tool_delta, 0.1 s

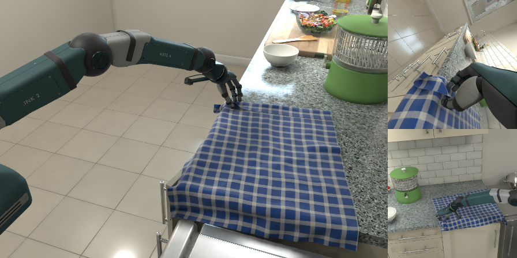R 142 593 1081, 37 92 -9, 43 -9 90, 28, tips 15 25 125, 21 68 125, 4 69 126. Camera 1523, 0 55 84, 100 -1 0

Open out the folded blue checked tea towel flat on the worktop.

R500500500500500500492t500504500i500495500m500495500
